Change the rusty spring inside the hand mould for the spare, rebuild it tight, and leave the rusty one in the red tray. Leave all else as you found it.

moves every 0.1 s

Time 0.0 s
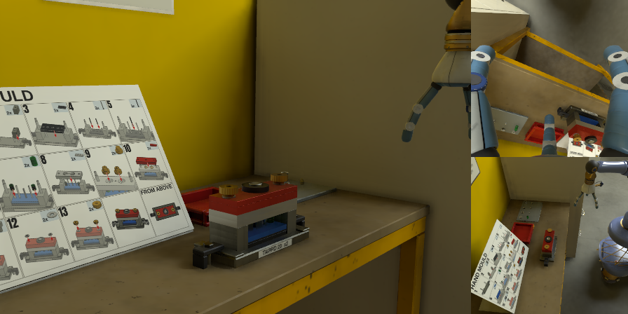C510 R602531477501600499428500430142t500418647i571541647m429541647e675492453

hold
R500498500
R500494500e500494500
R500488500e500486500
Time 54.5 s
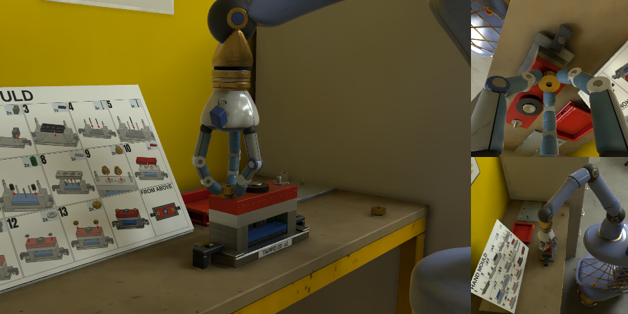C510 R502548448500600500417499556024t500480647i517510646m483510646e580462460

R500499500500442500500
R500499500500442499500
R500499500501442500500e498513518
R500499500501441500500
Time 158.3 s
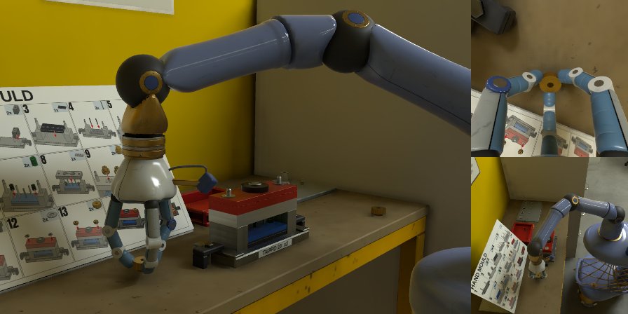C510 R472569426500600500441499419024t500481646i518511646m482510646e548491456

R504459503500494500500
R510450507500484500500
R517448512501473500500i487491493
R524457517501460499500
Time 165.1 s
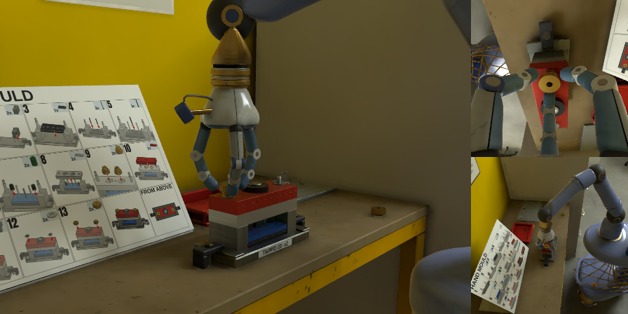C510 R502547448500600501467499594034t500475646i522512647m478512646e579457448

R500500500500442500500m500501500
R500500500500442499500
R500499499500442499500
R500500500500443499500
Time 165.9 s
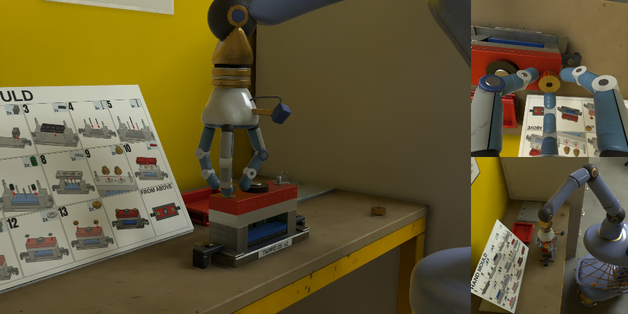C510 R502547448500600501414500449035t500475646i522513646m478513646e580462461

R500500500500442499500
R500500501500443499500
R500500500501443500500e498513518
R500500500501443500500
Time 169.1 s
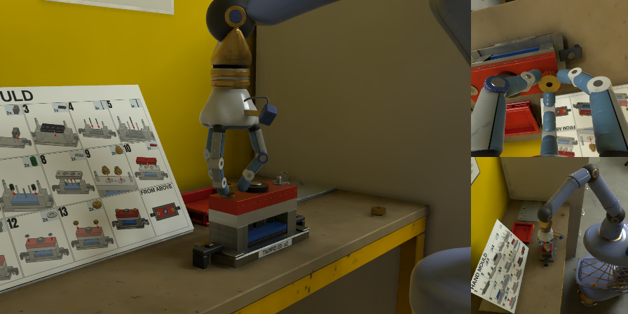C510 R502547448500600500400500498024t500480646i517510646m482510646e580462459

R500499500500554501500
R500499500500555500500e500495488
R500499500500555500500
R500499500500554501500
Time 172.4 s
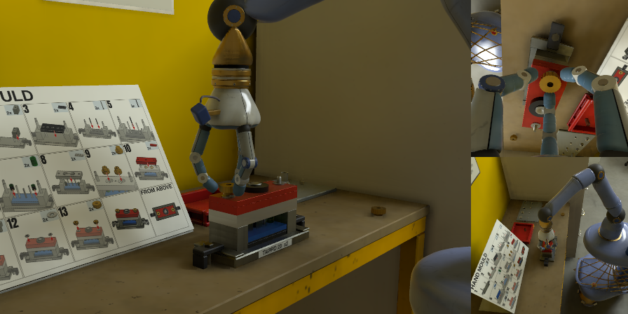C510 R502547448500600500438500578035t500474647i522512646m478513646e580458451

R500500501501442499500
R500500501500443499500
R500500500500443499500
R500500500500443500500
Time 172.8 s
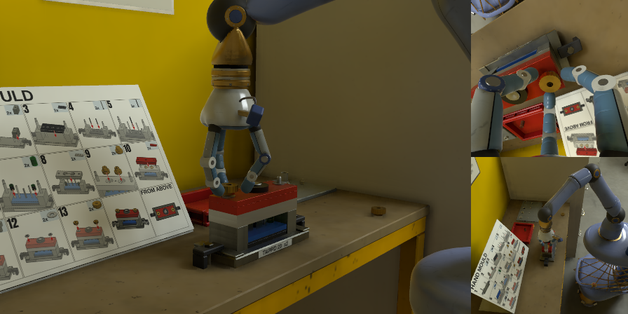C510 R502547448500600500400500501035t500474647i523513647m478513646e580460457

R499500500500443500500e500508517
R500500500501443500500
R500500500501442500500
R500500499501442499500e498513519
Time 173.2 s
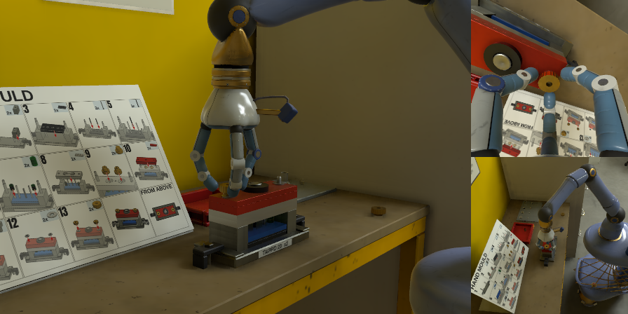C510 R502547448500600501435500424035t500474647i523513647m478513646e580464464

R500500500501443499500
R500500501500443499500
R501500500500442499500
R500500500500442500500e497516519
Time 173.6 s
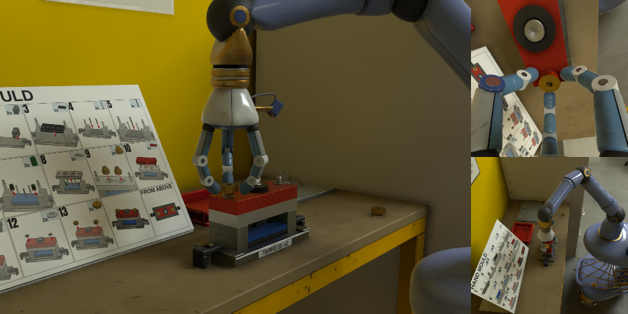C510 R502547448500600500519500402035t500474647i523513647m478513646e579470472

R500500499500443500500
R500501500501444500500
R500500500501443500500e496518515
R501500500500456500500
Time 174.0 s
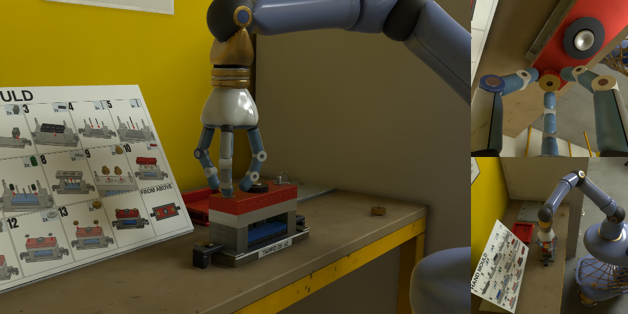C510 R502547448500600500586500449035t500474647i523513647m478513646e577478480

R500500500500479500500
hold
R500500500
hold
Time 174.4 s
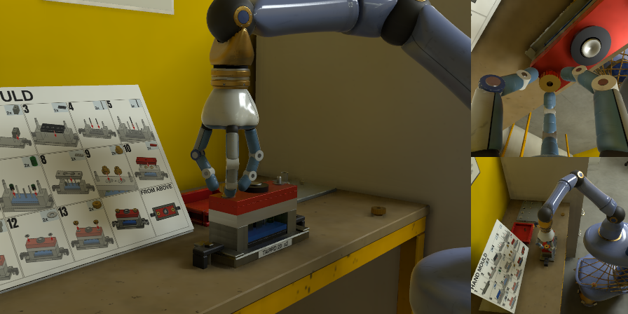C510 R502547448500600500591500458035t500474647i523513647m478513646e577479481

hold
R500500500500502500500t500503500i497499500m502499500
R500500500500504500500t500505500i495498500m504498500
R500499500500507500500t500505500i495497500
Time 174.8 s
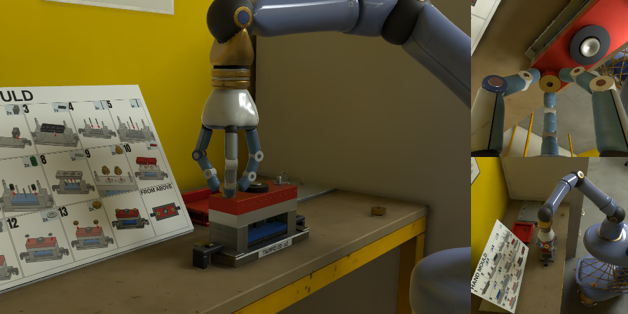C510 R502547448500600500589500454029t500478647i520511647m480512646e577479481

R501499500500510500500t500505500i495497500m504498500
R501500500500518500500t500501500i499499500m504497500
R500500500500529500500t500504499i495498498m503498499
R500500500500541500500t500508496i490495495m508495496e502490491
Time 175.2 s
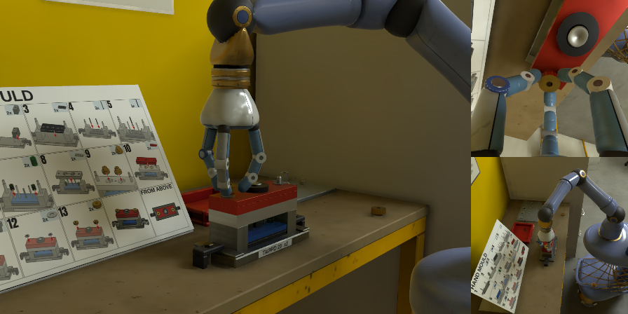C510 R502547448500600501567500426026t500479647i519510647m482511647e577476478

R500500500499550500500t500511495i486493493m512493494
R500500500499554500500t500511495i485492493m513492493
R500499499500555500500m512492493
R500499499500554501500i486493493e503486484
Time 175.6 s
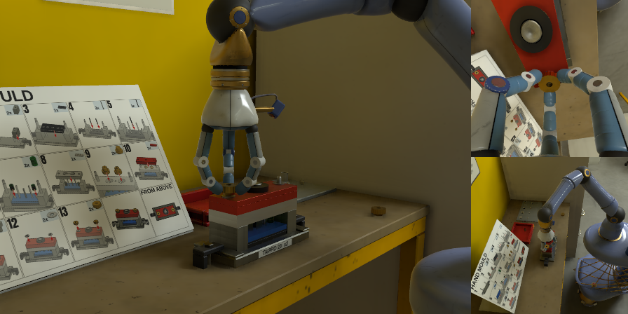C510 R502547448500600501492501400024t500480646i518510647m483510646e579470472

R500499500500555501500
R500499500499555500500
R500499500499555500500
R500499500500554501500
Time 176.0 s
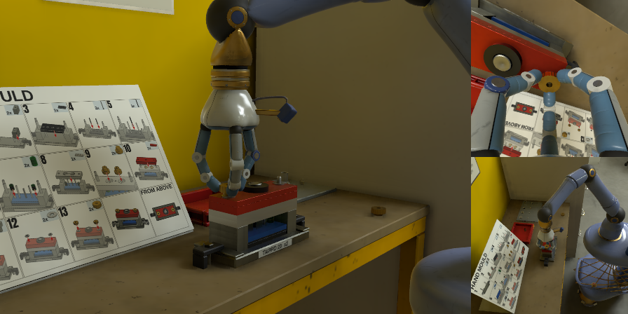C510 R502547448500600500420500440024t500480646i517510646m483510646e579464464

R500499500500554501500e501491486
R500499500499555500500
R500500500499555500500
R500499500500554501500
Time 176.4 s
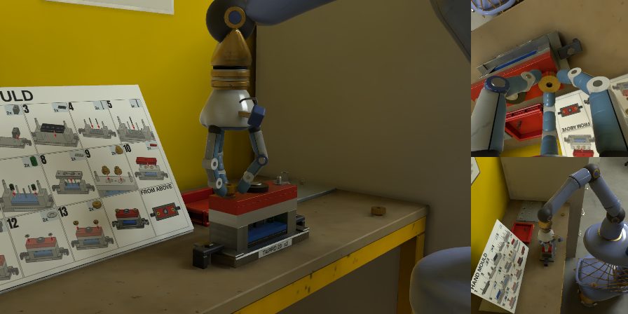C510 R502547448500600500402500519024t500480646i517510646m482510646e579461458

R500499500500554501500
R500499500500555500500
R500499500500554500500e500497490
R500499500500554501500
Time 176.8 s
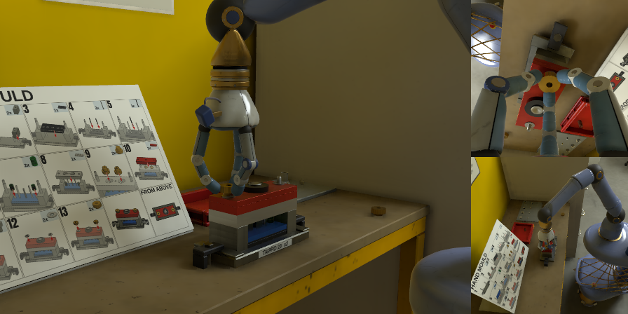C510 R502547448500600500448500585024t500480646i517510646m482510646e579458452

R501499500500555501500
R500499500500554501500
R500499500499554500500
R501499500499555500500
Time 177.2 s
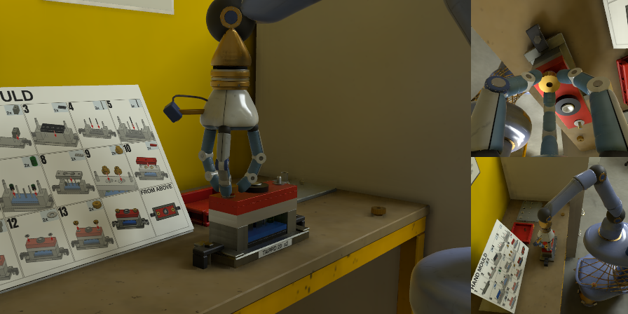C510 R502547448501600500529500596024t500480646i517510646m482510646e579457447

R501500499500554501500
R500499499500554501500
R500499500500555500500e499499494
R500500500500555500500
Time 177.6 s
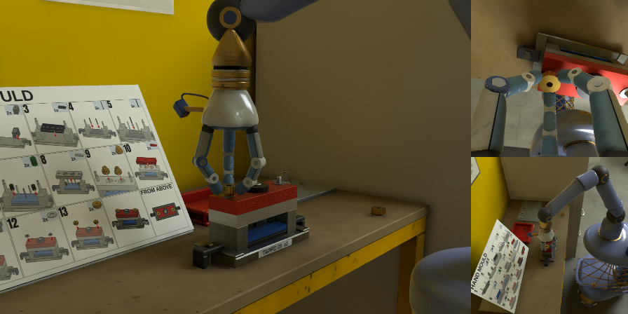C510 R502547448500600500591500542024t500480646i517510646m483510646e578456443

R500499500500551500500
R500499499500531500500
R500499500500510500500
hold
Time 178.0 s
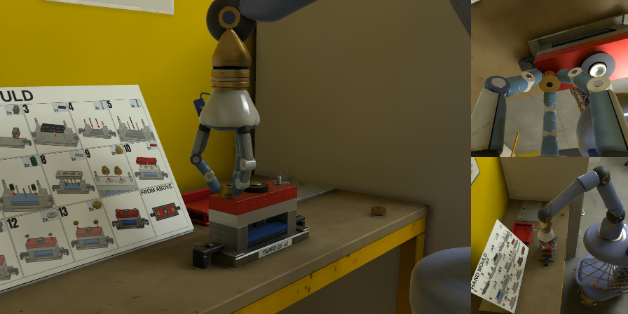C510 R502547448500600500600500506024t500480646i517510646m483510646e578456440

R500499500500500500500i487492493
Rt500508497i490494495m509494496
R500499499500497500500t500503499i497498499m503498499
R500499499500491500500t500499500i500501500m499500500
R500500500500472500500t500499500i501500500m499501500
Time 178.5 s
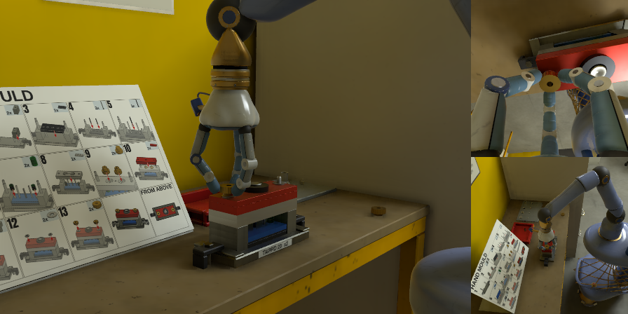C510 R502547448500600500598500517027t500479647i519512647m481510646e578456441

R500500500500452500500t500498500i501500500m499501500
R500500500500444500500t500497500i502500500m498502500
R500500500501443500500i502501499m498502499
R500500500501442500500i502501499e501502512
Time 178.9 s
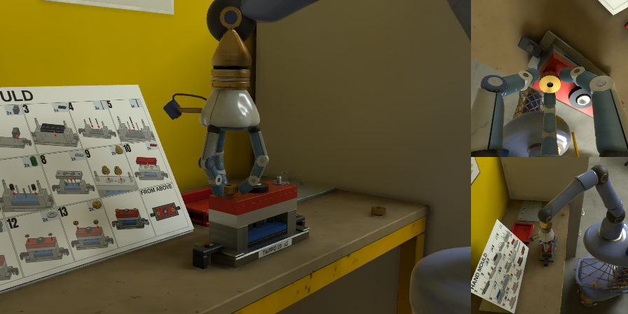C510 R502547448500600501552500586032t500476647i520512647m479512646e579456444

R501500500500442499500t500498500m499500500
R500500501500443499500m499500501
R500499500500443500500
R500499500500443500500
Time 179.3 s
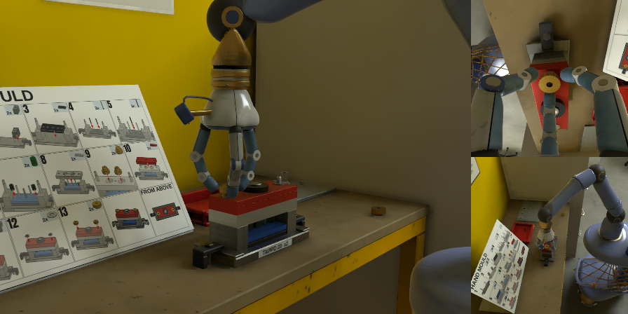C510 R502547448500600500467500594035t500474647i522513646m478513646e579457449

R500500500501442500500e501505515
R500501500501442499500
R501500500500442499500i501500500
R500500500500443499500
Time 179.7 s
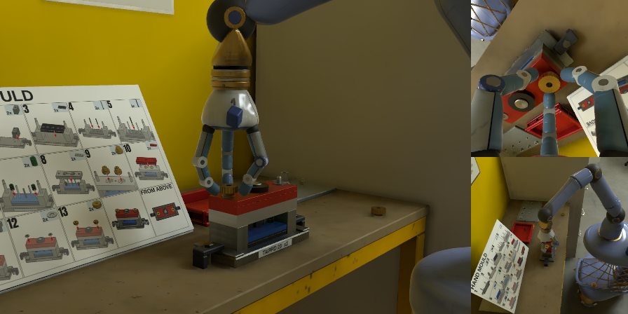C510 R502547448500600500406500534035t500474647i522513646m478513646e579460455

R500500500500443500500
R500500500500443500500e500508517
R500500501501443500500
R500500501501443499500
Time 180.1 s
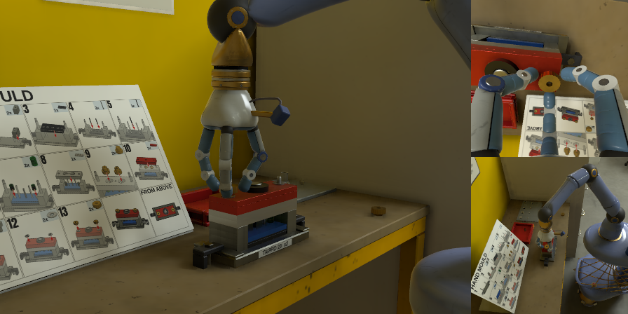C510 R502547448500600500414500449035t500474647i523513646m478513646e580463462

R500500499500443499500e498511519
R500500499500443499500
R500500500501443500500
R500500500501442500500e499515519
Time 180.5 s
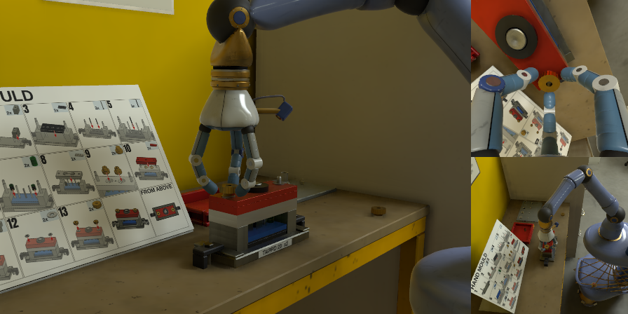C510 R502547448500600501485501401035t500474647i523513646m478513646e579467469

R501500500500442500500
R500500501500443499500
R500500500501443500500
R500500500501443500500e496518516
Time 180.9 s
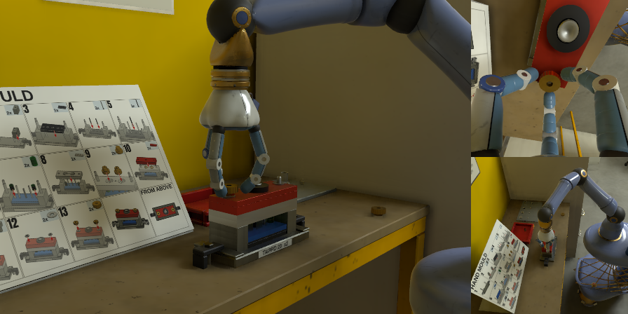C510 R502547448500600500567500426035t500474647i523513646m478513646e578474477

R501500500501447500500
R500500500500467500500
hold
hold
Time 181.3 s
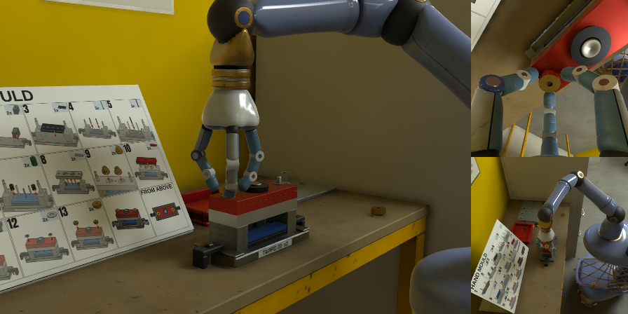C510 R502547448500600500591500458035t500474647i523513646m478513646e577479481

R500500500500500500500
hold
hold
R500500500500502500500t500503500i498499500m502499500
R500500500500504500500t500505500i496498500m504498500
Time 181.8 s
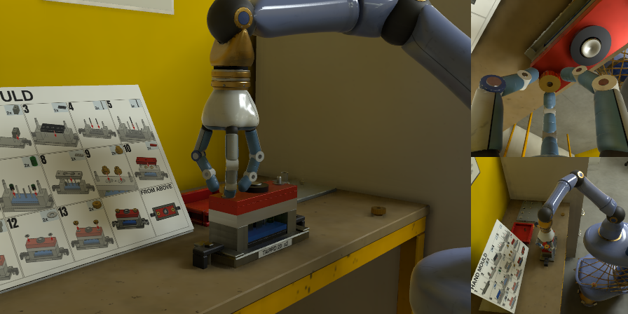C510 R502547448500600500590500456033t500476647i522512646m479512646e577479481

R500499500500507500500t500505500m504498500
R500499500500510500500t500505500i496498500m504498500
R500500500500518500500t500501500i496498500m504497500
R501500500500529500500t500503499i497499499m503498499
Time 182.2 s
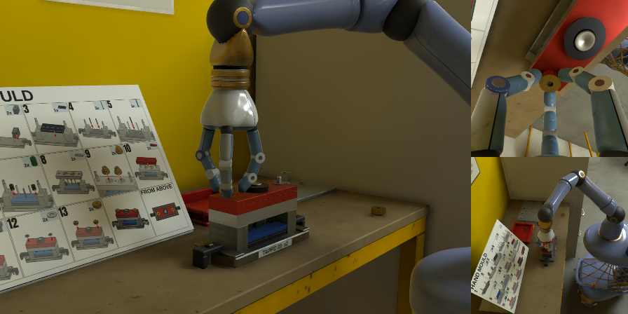C510 R502547448500600500577500437027t500479647i519511647m482511647e577477479

R501500500500541500500t500507497i492496496m507495496e502489491
R500500500499550500500t500512495i488493494m512492493
R500500500499554500500t500512495i487493494m513492493
R500499500500555500500
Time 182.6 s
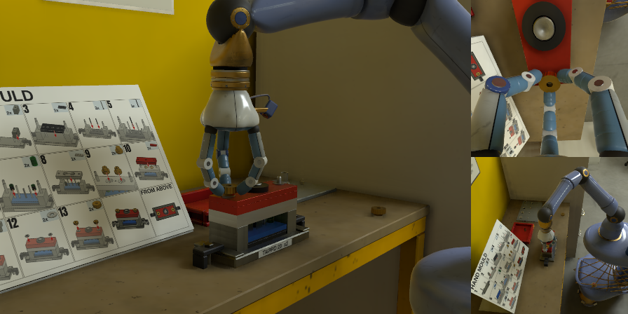C510 R502547448500600500513500401025t500480647i518510646m483510646e578471474

R500499500500554500500t500511495e503487484
R500499499500554501500
R500499499499555501500
R500499499499555500500
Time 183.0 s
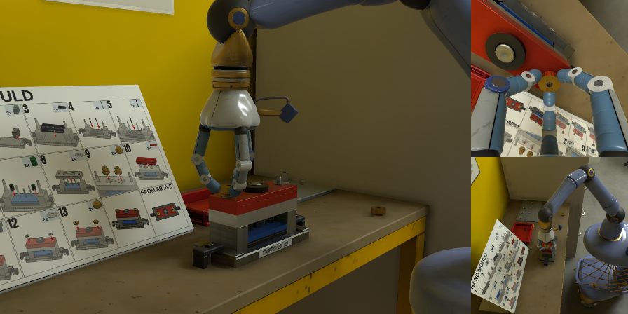C510 R502547448500600500434500425024t500480647i518510646m483510646e579465466

R500499500499555500500e501491485
R500499500500554501500
R500500499500554501500
R500500499500554500500
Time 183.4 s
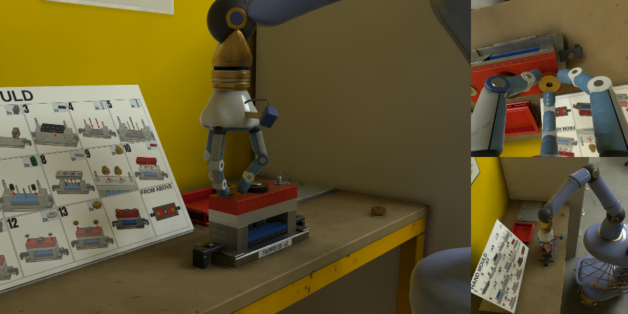C510 R502548448500600501400500498024t500480646i517510646m482510646e580461459

R500499500499555500500e499494488
R500499500499555501500
R500500500500554501500
R500499499500554500500
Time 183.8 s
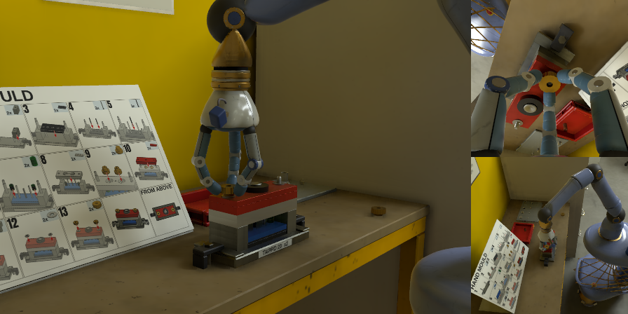C510 R502548448500600500432500573024t500480646i517510646m482510646e579459453

R500499500500554500500
R500499500500555501500
R500499500500555501500e500498492
R500500500499555501500
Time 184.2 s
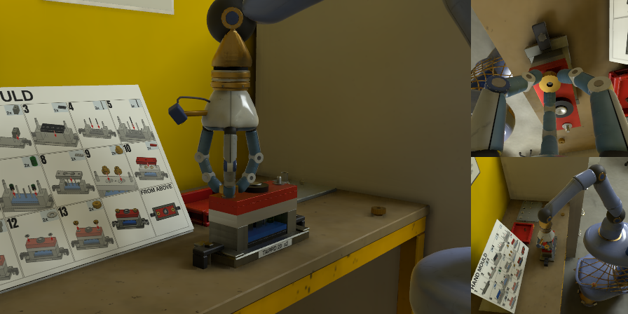C510 R502548448500600500509500600024t500480646i518510646m483510646e579457448

R500500500499554501500
R500499500500554500500
R500500500500555500500
R500500500500555500500
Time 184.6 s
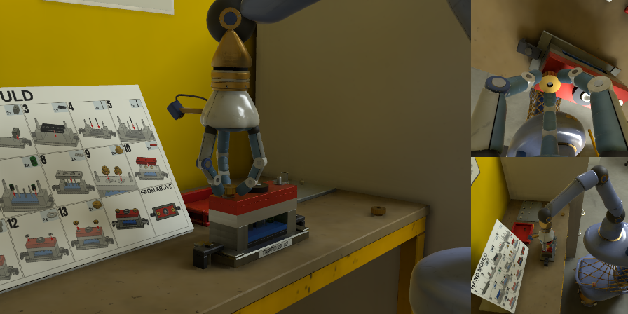C510 R502548448500600500580500560024t500480646i518510646m483510646e578456443

R500499500500554500500
R500499500500551500500
R500499500500531501500
hold
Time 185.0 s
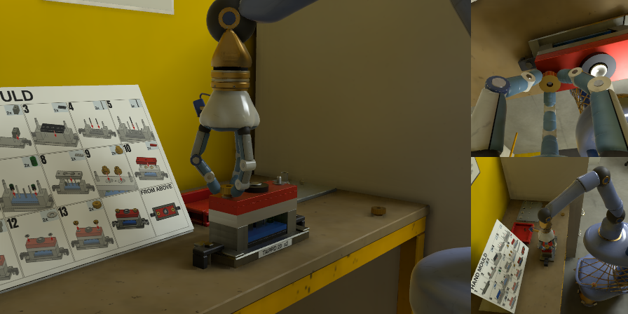C510 R502548448500600500600500506024t500480646i518510646m483510646e578456440

R500499500500501500500
hold
Rt500508496i491494495m509494495
R500500500500497500500t500503499i497498499m503498499
R500500500500491500500t500499500i501500500m499500500
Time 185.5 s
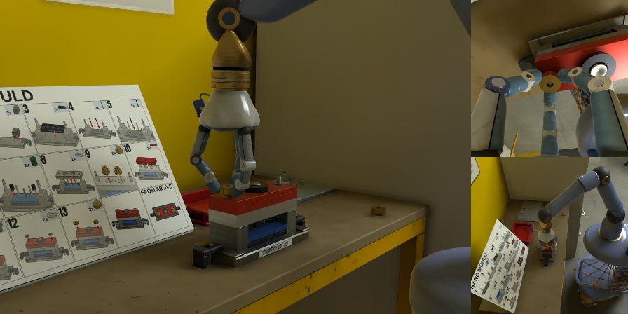C510 R502548448500600500600500507025t500480646i518511646m482510646e578456440

R500499500500472500500t500499500i501500500m499501500
R500500500500452500500t500498500i502500500m499501500e502501511
R501500501501444500500t500497500i502501500m498502500
R501500501501443500500t500497500i502501500m498502500
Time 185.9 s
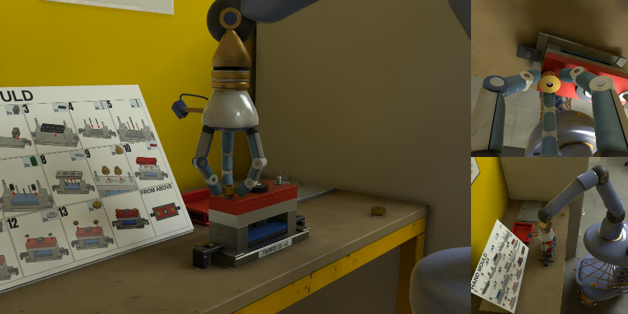C510 R502548448500600501577500564030t500477647i520512647m480511647e579456443

R500500500500443499500t500497500
R500500500500443499500
R500500500500442500500m499500500
R500499500501442500500e501504514
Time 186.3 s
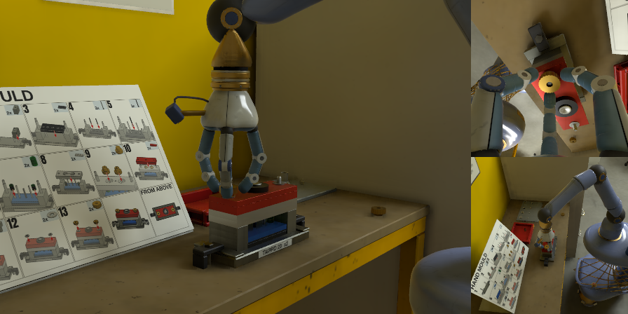C510 R502548448500600500499500600035t500475647i522513647m479513647e579457447

R500499500501442500500
R500500500500443499500
R500500500500443499500
R500500500500443499500i501500500
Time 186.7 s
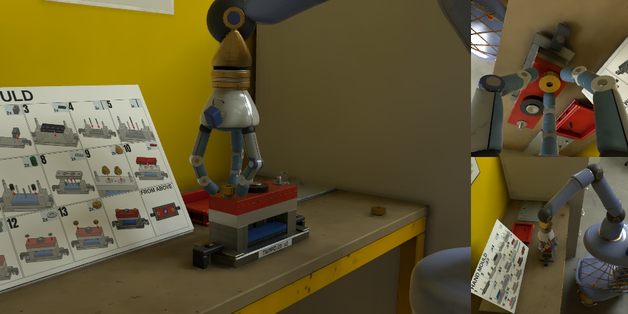C510 R502547448500600500422500563035t500475647i522513647m478513647e579459453

R500500500500443500500e500506516
R500500500500443500500
R501500501501443499500
R500500500501442500500
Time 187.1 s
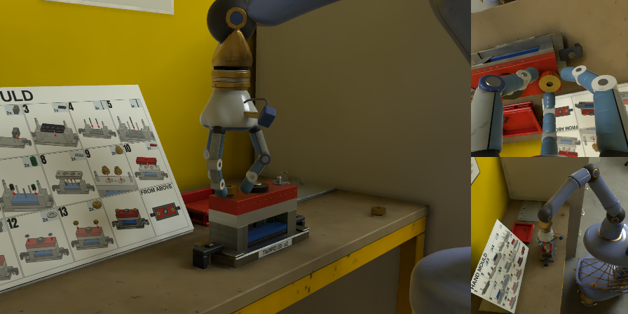C510 R502547448500600501402500480035t500475647i523513647m478513647e580461460

R500500500500442500500e499511519
R500500500500443499500
R500500500501443499500
R500500499501443500500e498513519
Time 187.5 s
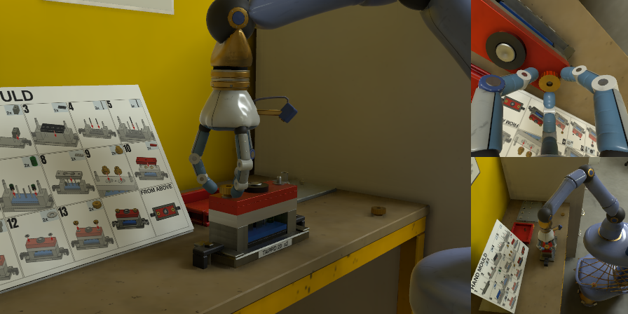C510 R502547448500600500454501411035t500475647i523513647m478513647e579466467

R500500500500443500500
R500500500500443499500
R500500499501443500500
R500500500501442500500e497517517
